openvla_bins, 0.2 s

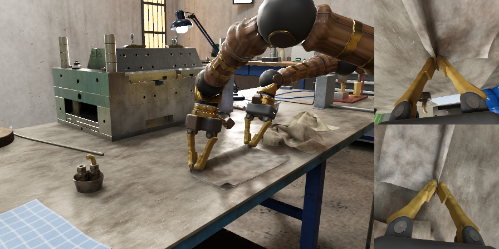R 197 55 977, -34 93 -15, -72 -15 68, 2. L 24 100 802, -16 99 4, 72 15 -67, 3. Camera 315, 0 -97 -24

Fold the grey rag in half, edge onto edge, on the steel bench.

127 129 130 128 128 128 0 127 129 129 128 128 128 12
